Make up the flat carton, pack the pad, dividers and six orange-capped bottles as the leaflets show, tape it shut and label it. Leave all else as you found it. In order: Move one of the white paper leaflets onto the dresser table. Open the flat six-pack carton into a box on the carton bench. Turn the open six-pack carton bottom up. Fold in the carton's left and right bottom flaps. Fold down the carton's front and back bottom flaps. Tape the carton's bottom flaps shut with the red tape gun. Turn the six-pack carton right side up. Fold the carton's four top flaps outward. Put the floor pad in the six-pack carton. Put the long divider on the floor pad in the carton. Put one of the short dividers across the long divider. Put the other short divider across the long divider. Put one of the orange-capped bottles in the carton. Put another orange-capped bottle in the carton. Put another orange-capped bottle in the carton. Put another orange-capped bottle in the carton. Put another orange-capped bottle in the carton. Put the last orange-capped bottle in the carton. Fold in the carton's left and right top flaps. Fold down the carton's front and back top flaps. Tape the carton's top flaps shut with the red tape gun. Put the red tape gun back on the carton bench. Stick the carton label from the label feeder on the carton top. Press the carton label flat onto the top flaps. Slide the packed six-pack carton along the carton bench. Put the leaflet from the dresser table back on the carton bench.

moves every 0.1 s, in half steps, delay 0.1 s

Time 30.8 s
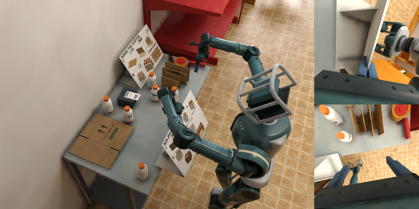C552 R564822585491600503538501593110e639792578 L530832480544587479579452463003e528779420

B500504500
B501509500
B500515500
B500521500
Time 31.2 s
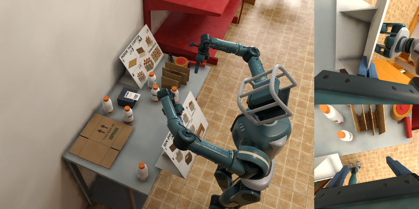C552 R562822582492600502538501593110e638792575 L528832477544587479579451463003e526779417

B500525500
B500529500
B499532500
B499535500
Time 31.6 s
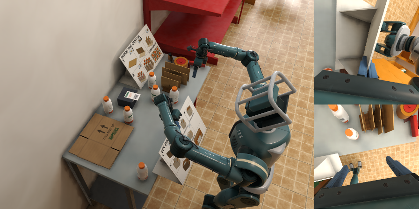C552 R558822573492600502538501593110e634792568 L524832468544587479579451463003e523779409

B500536500
B500538500
B500537501
B500536501
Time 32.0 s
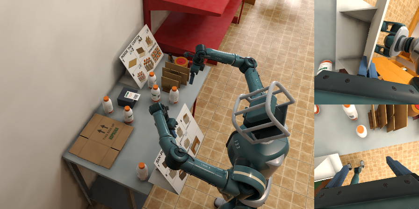C552 R551822556492600503538501593110e627792550 L518832451544587479579451463003e516779391

B500536500
B500533500
B500530500
B500526500
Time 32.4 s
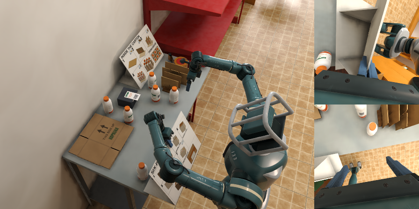C552 R546822544492600503537501593110e623792539 L513832439544587479579451463003e511779381

B500522500
B500517500
B500512500
B500507500
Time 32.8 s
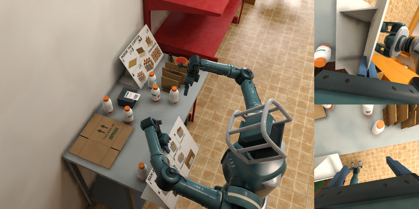C552 R543822536492600503538501593110e619792531 L509832431544587479579451463003e508779372

hold
hold
hold
hold
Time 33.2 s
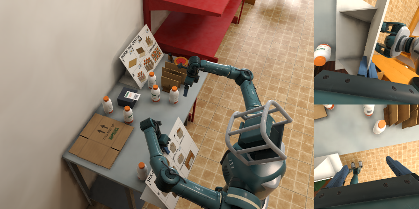C552 R543822536492600502538501593110e618792529 L509832431544587479579451463003e507779371

hold
E501500
E516498
E545494
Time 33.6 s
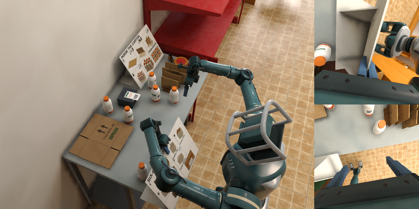C552 R543822535492600502538501593110e618792529 L509832430544587479579451463003e507779371

E578489
E603485
E610484
E597486
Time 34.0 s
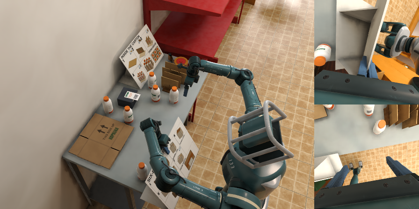C552 R543822535492600503538501593110e618792529 L509832430544587479579451463003e507779371

E566490
hold
hold
hold
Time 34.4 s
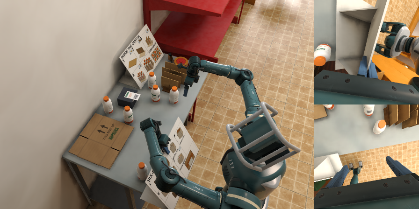C552 R543822535492600503538501593110e618792529 L509832430544587479579451463003e507779371

hold
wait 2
L487498475500508500500
L476498448500514500500
L469498434498516498500
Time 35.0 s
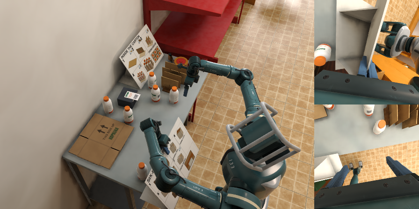C552 R543822536492600502538501593110e618792529 L508832429543587478579451462003e507779369

L471498434498516498500
L473498437498518500500
L473496437500518500500
L471496434498516498500
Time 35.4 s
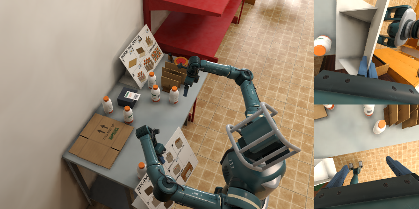C552 R542822535492600502538501593110e618792529 L501832413540587472572451451003e504778357

L471496434498516498500e501482459
L471498436498516500500e504472462
L471496436500518500500
L471498436498518500500
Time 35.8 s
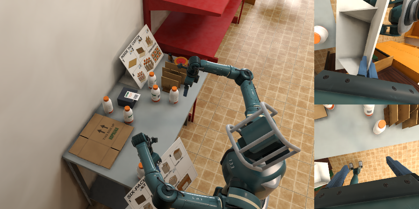C552 R542822535492600502537501593110e618792529 L496832401537587468566451444003e504775350

L470498438498518500500e504494464
L467500442498520500500e508482471
L469502444500524498500
L467504446500526500500e506490473
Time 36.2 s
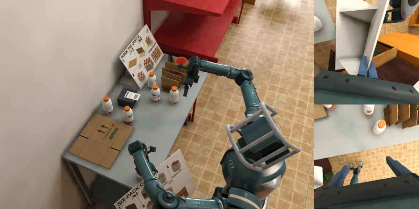C552 R543822535492600502538501593110e618792529 L488832387531587462556451433003e505772341

L465506443498526500500
L466504448498526500500
L468504448498526498500
L468504450500526500500
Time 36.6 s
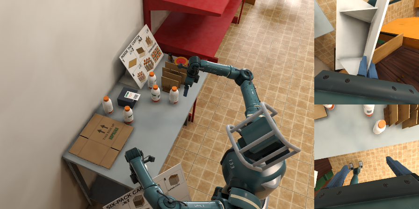C552 R542822535492600502538501593110e618792529 L481834375523587456541451423003e506773335

L466504448500526500500
L466504450500526500500
L464506449498526500500e506498471
L466506450498526500500
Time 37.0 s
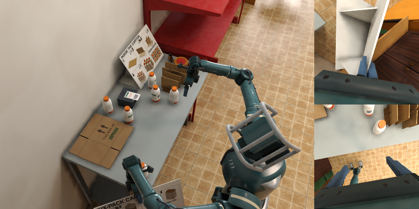C552 R542822535492600502537501593110e618792529 L474835365513587453525451416003e507773328

L466504450498526500500
L466504450500526498500
L466504450500526500500
L466504448498526500500
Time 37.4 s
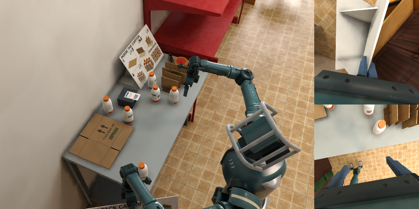C552 R543822535492600503538501593110e618792529 L467836355505587451510451413003e508774323

L466504450498526500500
L463508451498524500500
L461512455500520500500
L459512454500520500500
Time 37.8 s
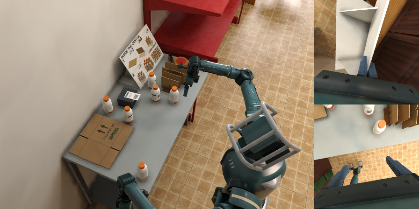C552 R543822535492600502538501593110e618792529 L459838343495587451492451413003e511776314

L456512456500520500500
L456514456498520500500
L459516454498520500500
L459516454498520502500
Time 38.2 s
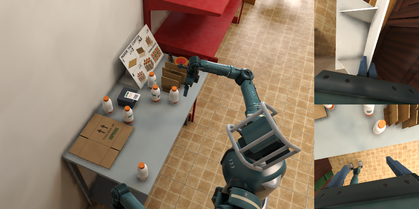C552 R542822535492600503538501593110e618792529 L450842334488587453478451415003e512779311

L458516456500520502500e506522481
L460514459500520500500
L462514457500518500500
L469518454498512502500
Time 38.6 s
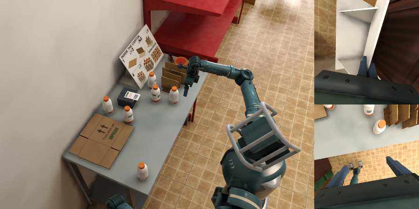C552 R542822535492600503538501593110e618792529 L441845324481587456466451420003e513783307

L477524454
L481528455
L484526460
L491514474
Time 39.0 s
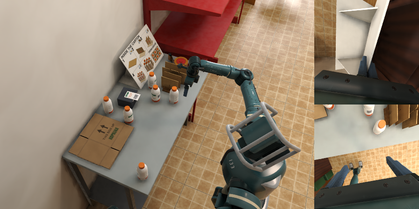C552 R542822535492600503537501593110e618792529 L436851315478587456463451421003e513786306

hold
hold
hold
hold
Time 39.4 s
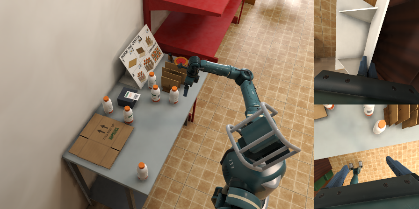C552 R542822535492600503538501593110e618792529 L435852313479587456463451421003e513786305

hold
L500500500
L498504500
L498506498
L498506498
L499504496
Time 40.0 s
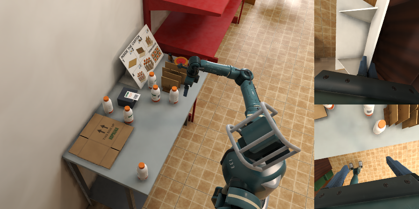C552 R542822535492600503538501593110e618792529 L435853312478587456463451421003e513787306

L499504496
L498506498
L498506498
L498506498
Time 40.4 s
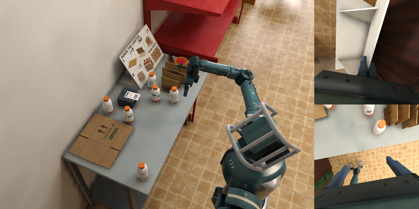C552 R542822535492600503538501593110e618792529 L434855312479587456463451421003e513788306

L498506498500500502500
L498506498
L500506500
L500508502
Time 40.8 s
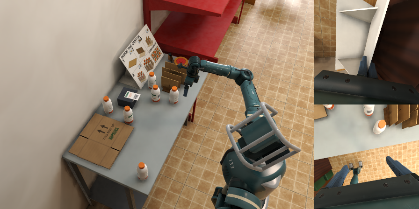C552 R543822535492600503538501593110e618792529 L434857311478587455464450421003e512788306

L500498500
hold
L500498500
hold
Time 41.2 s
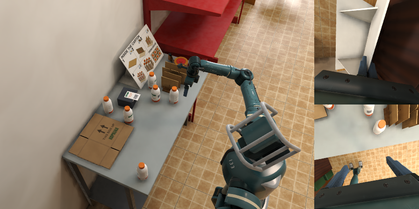C552 R542822535492600503538501593110e618792529 L434857311478587455464450421003e512788306

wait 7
L500500502502498500500
L500502502
hold
hold
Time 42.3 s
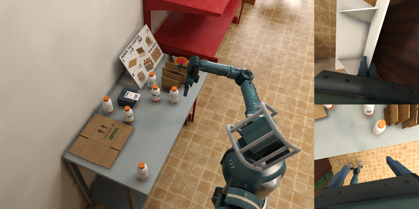C552 R543822535492600503538501593110e618792529 L434857311478587455464450421003e512788306

hold
L501504496502500498530
L503506497
hold
hold
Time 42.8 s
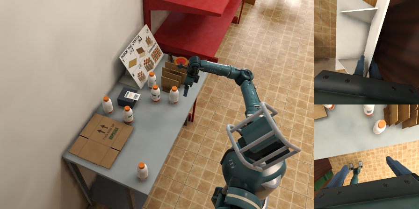C552 R543822535492600503538501593110e618792529 L434857311479587456464451421024e512789306

hold
hold
hold
L500500498
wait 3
L502484509
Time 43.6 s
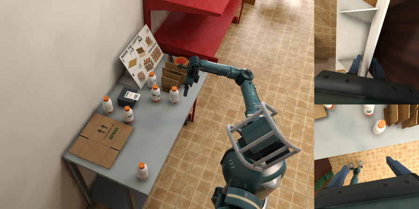C552 R543822535492600503538501593110e618792529 L434857311479587456464451421033e513789306

L506468518
L509458522
L509456522
L510458521
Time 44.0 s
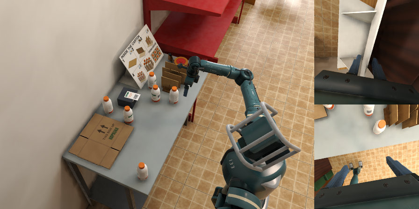C552 R543822535492600503538501593110e618792529 L436851314479587456464451421033e513786305

L510460519
L510460521498500500500
L510462521
L507474514
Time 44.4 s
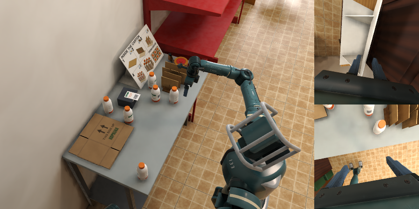C552 R543822535492600503538501593110e618792529 L438843318479587456464451421033e514783305

hold
hold
hold
hold
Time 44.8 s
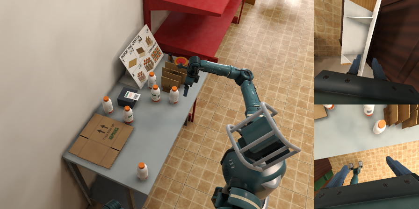C552 R543822535492600503538501593110e618792529 L439840320479587455464451421033e514782305

R493506486500514500500 L506490522507490497506
R486510470498528500496 L511480543515480497511
R481514465498532500500 L513476554517474496500
R483514466498532500495 L516478550517474496506
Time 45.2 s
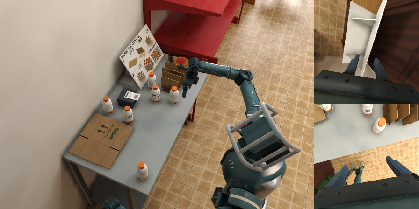C552 R541824531492600503549501587106e616792529 L440837325484590460471457415044e512781309

R483512466498532500500 L516478550517474496500
R485512466498532500500 L516480550517474496505
R483512464496532499500 L515480552517474496500
R483514464496534499496 L517482553515474495503
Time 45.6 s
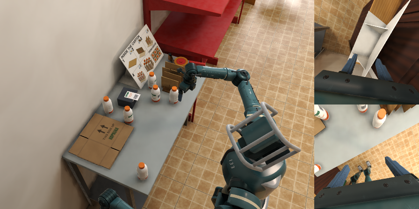C552 R537826525493600503566502575104e613793529 L443833335493594468485467407055e511780312

R483514464498534500500 L517494563513470499500e490490527
R483514464498534500500 L516508571510466502503
R481514463498532500500 L516516577507464506500
R483514464498532500495 L516520577507464506503
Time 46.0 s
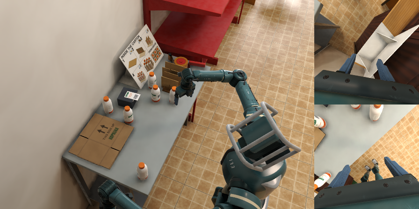C552 R533829516495600503584503554100e607793528 L447832350500597477509477403061e508778319

R483512464498532500500 L515518575507464504500
R483512464498534500500 L515516575507464504503
R483512466496532499500 L515514575509466504500
R485512466496532499496 L517514575509464506503
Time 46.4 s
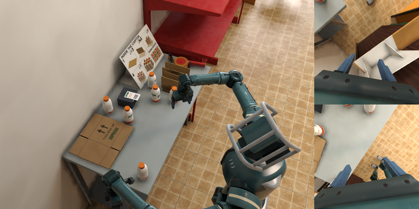C552 R529832509496600503595503532095e602794526 L450836366502598482535483408067e505780327

R485512466498532500500 L519514576507464504500
R483512466498534500500 L517514575507464504503e494498540
R481512465498534500500e472498490 L514516577507464504500
R483512466498534500496 L512516576507464506503
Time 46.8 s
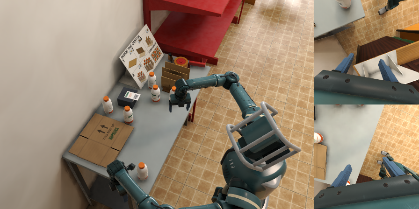C552 R526835502497600502600503508091e596795525 L454839381503599488559489420073e504780335

R483510466498532500500 L514516577507464506500
R485514466498532500500 L516516577509464504503
R485516466498532500500 L517518575509464504500
R483516464498532500496 L515516575507464506504
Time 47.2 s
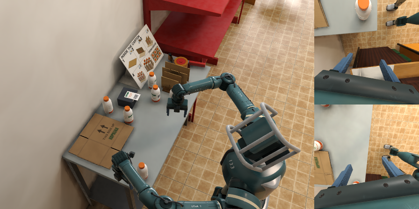C552 R523837495498600502599502487087e592795523 L456842396502600493576494435079e503782342

R483514464498532500500 L513516572507466506500
R485512466498532500500 L512514566507468504500
R491508478498520500500 L508508541505478503500
L503502515
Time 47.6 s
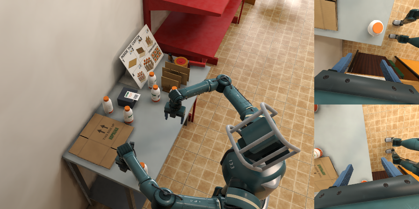C552 R519840488499600501592501462083e586796520 L460846412500600499591500458083e502783351

hold
hold
E498500
E481500
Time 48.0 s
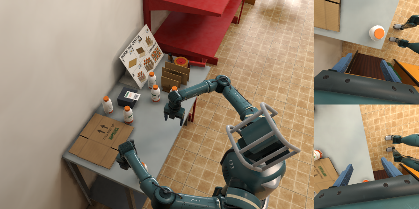C552 R519840487499600500592501461083e586796520 L460846413499600499591501460083e502783351

E452500
E419500
E395500
E390500
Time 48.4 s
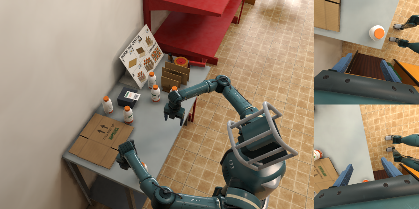C552 R519840487499600500592501461083e586796520 L460846413499600500591501460083e502783351

E406500
E438500
hold
hold
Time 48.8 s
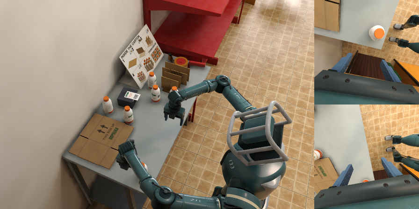C552 R519840487499600500592501461083e586796520 L460846413499600499591501460083e502783351

hold
hold
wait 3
B506499500
B516497500
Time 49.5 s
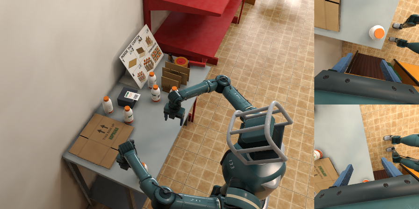C552 R519840487499600500592501461083e586796521 L460846413499600500591501460083e502783352

R496502502 B529494500
L495504504499500498500 B541492500
B551490500
L498502501 B558488500
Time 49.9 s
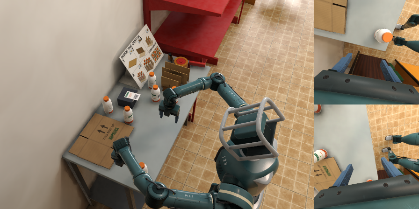C552 R507840495499600500592501461083e572796530 L448845420499600499591501460083e488783361

B562487500
B565487500
B563488500
B560488501
